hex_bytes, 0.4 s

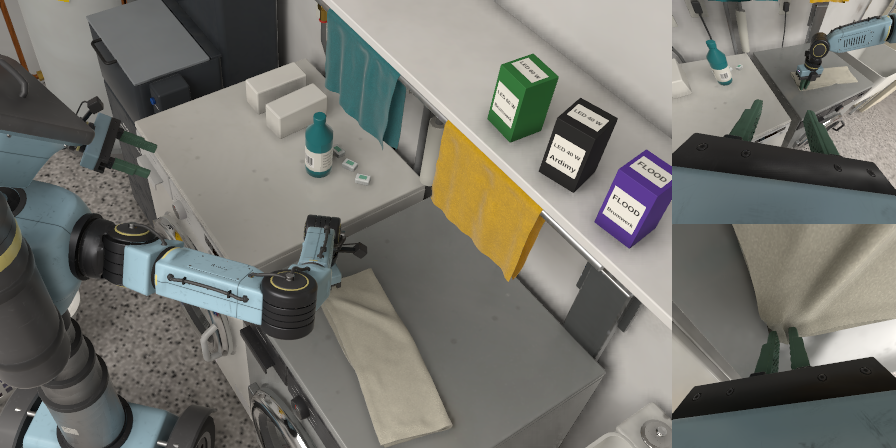R 13 1403 970, 0 100 0, 39 0 -92, 15. L -352 1125 1096, 89 45 -2, -6 7 -100, 58. Camera 1422, 3 77 64, 100 -3 0

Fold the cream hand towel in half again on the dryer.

8077E3800800800800C06800800800800800800786
